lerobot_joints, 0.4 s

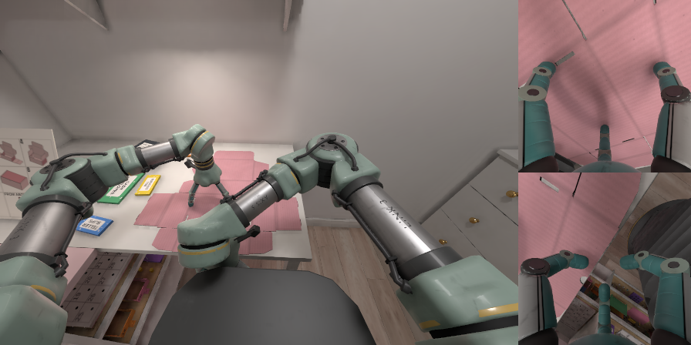R joints 91 -9 -101 121 -143 110 95, 310 102 19, 27 0 -96, -96 -2 -27, 49, tips 0 -33 134, 28 16 133, -28 16 133. L joints 81 36 -84 93 -133 110 21, 535 197 14, 1 0 -100, 100 2 1, 142, tips 0 82 146, 72 -41 146, -72 -41 146. Torso joints 255. Base. Camera 109 5 517, 75 3 -67, 5 -100 0
{"right_j1.pos": 90.9, "right_j2.pos": -9.4, "right_j3.pos": -101.2, "right_j4.pos": 120.6, "right_j5.pos": -142.9, "right_j6.pos": 109.7, "right_j7.pos": 95.0, "right_grip.pos": 35, "right_thumb_x.pos": 0.0, "right_thumb_y.pos": -33.2, "right_thumb_z.pos": 133.9, "right_index_x.pos": 27.9, "right_index_y.pos": 15.7, "right_index_z.pos": 133.5, "right_middle_x.pos": -28.2, "right_middle_y.pos": 16.0, "right_middle_z.pos": 133.3, "left_j1.pos": 81.1, "left_j2.pos": 36.4, "left_j3.pos": -84.4, "left_j4.pos": 92.5, "left_j5.pos": -133.1, "left_j6.pos": 109.9, "left_j7.pos": 21.3, "left_grip.pos": 100, "left_thumb_x.pos": 0.0, "left_thumb_y.pos": 82.5, "left_thumb_z.pos": 146.4, "left_index_x.pos": 71.9, "left_index_y.pos": -41.2, "left_index_z.pos": 146.1, "left_middle_x.pos": -71.6, "left_middle_y.pos": -41.1, "left_middle_z.pos": 146.2, "t1.pos": 254.6, "forward.pos": 0.0, "left.pos": 0.0, "turn_left.pos": 0.0}

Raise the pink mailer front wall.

{"right_j1.pos": 90.9, "right_j2.pos": -9.4, "right_j3.pos": -101.2, "right_j4.pos": 120.6, "right_j5.pos": -142.8, "right_j6.pos": 109.7, "right_j7.pos": 95.0, "right_grip.pos": 34, "right_thumb_x.pos": 0.0, "right_thumb_y.pos": -33.0, "right_thumb_z.pos": 133.5, "right_index_x.pos": 28.1, "right_index_y.pos": 15.9, "right_index_z.pos": 133.6, "right_middle_x.pos": -28.4, "right_middle_y.pos": 15.4, "right_middle_z.pos": 133.5, "left_j1.pos": 80.3, "left_j2.pos": 37.6, "left_j3.pos": -84.4, "left_j4.pos": 96.0, "left_j5.pos": -133.5, "left_j6.pos": 110.0, "left_j7.pos": 23.3, "left_grip.pos": 94, "left_thumb_x.pos": 0.0, "left_thumb_y.pos": 80.3, "left_thumb_z.pos": 147.3, "left_index_x.pos": 68.2, "left_index_y.pos": -41.1, "left_index_z.pos": 147.6, "left_middle_x.pos": -67.9, "left_middle_y.pos": -42.8, "left_middle_z.pos": 147.1, "t1.pos": 254.4, "forward.pos": 0.0, "left.pos": 0.0, "turn_left.pos": 0.0}
